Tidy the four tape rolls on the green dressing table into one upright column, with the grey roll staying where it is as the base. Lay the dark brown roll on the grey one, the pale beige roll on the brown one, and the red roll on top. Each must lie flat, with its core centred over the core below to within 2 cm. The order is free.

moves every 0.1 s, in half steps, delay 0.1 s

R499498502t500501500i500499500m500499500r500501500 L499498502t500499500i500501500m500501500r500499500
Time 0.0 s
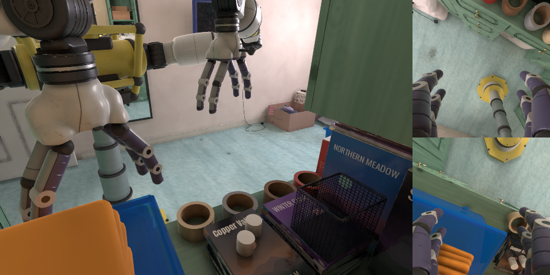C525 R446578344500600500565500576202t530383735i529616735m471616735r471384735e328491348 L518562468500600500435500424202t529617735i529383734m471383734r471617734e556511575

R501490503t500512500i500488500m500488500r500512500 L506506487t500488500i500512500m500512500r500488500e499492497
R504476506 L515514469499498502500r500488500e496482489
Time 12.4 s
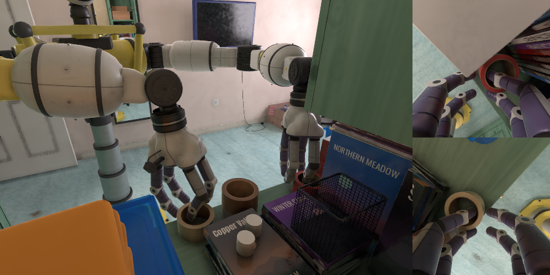C525 R485615378513599494410514542021t530477735i529524735m471524735r471477735e360516356 L574615414499599486488486402023t530524735i529476734m471476735r471524734e551532542

Rt500505500i500494500m500494500r500506500 Lt500495500i500504500m500505500r500495500
Rt500505500i500494500m500494500r500506500 Lt500495500i500505500m500505500
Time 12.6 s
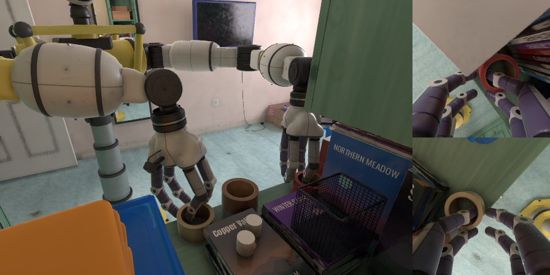C525 R485615378513599494410514542016t530479735i529521735m471521735r471480735e360516356 L574615414499599486488486402018t530521735i529478734m471479735r471522734e551532542

Rt500505500i500494500m500494500r500506500 Lt500501500i500505500m500505500r500495500
Rt500505500i500494500m500494500r500506500 Lt500502500m500505500r500495500
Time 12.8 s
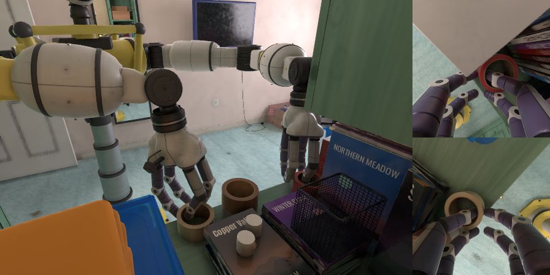C525 R485615378513599494410514542010t530482735i529518735m471517735r471484735e360516356 L574615414499599486488486402012t530518735i529481734m471482735r471519734e551532542

Rt500500499i500499500m500494500r500506500 Li500501500m500505500r500495500
Rt500502499i500497498m500498499r500501499 Li500499500m500505500r500495500
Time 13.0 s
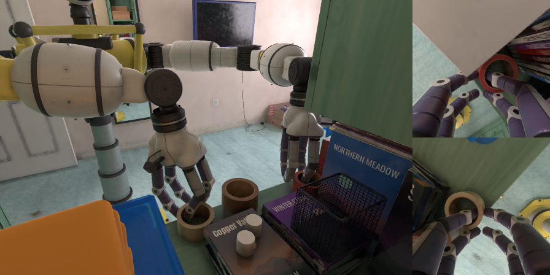C525 R485615378513599494410514542008t530483735i529517736m471514735r471487735e360516356 L574615414499599486488486402013t530521735i529483735m471485735r471516735e551532542

Rt500510496i500485494m500489495r500511495 L500500500m500505500r500495500
Rt500519492i500474488m500478488r500522488 Lm500505500r500495500
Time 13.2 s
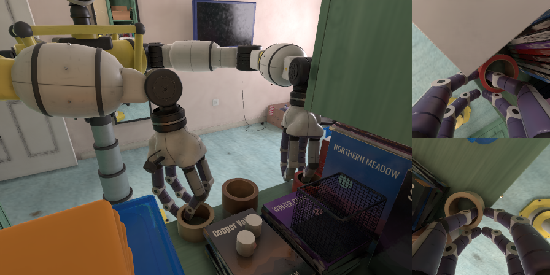C525 R485615378513599494410514542009t530482735i529517735m471512735r471488735e360516356 L574615414499599486488486402013t530521735i529482735m471487735r471513735e551532542

Rt500524489i500466483m500470484r500530484 Lt500492497i500512496m500510495r500490495
Lt500495500i500505500m500503500r500497500
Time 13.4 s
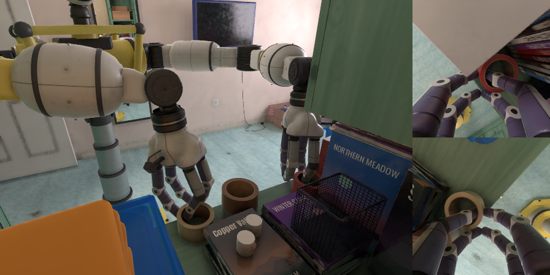C525 R485615378513599494410514542006t530484735i529515735m471510733r471490733e360516356 L574615414499599486488486402014t530521735i529482735m471489735r471512735e551532542

Lt500501500i500499500
Lt500493497i500510496m500513495r500488495
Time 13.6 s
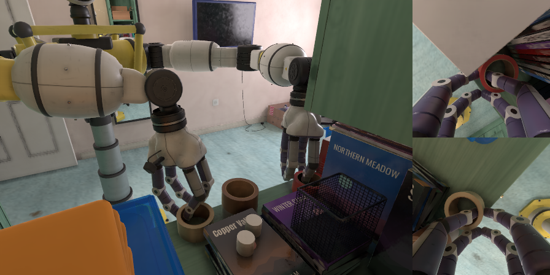C525 R485615378513599494410514542005t530485734i529515735m471510733r471491733e360516356 L574615414499599486488486402009t530519735i529484735m471489735r471511735e551532542

Lt500485492i500522489m500525487r500475487
Lt500478490i500531485m500533482r500467482
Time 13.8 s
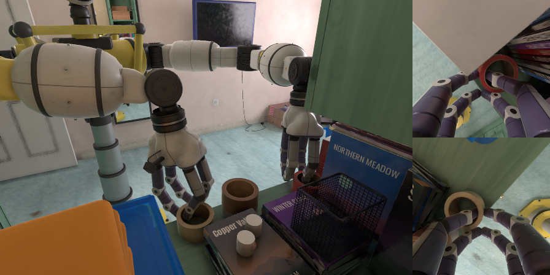C525 R485615378513599494410514542005t530485734i529515735m471510733r471491733e360516356 L574615414499599486488486402008t530518734i529485734m471490735r471511735e551532542

Lt500480491i500529486
hold
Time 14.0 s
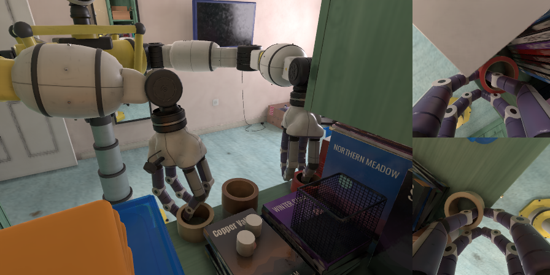C525 R485615378513599494410514542005t530485734i529515735m471510733r471491733e360516356 L574615414498599486488486402006t529517733i529486733m471491734r471510734e551532542

hold
R500486500 L500484500
R500470500 L500468500
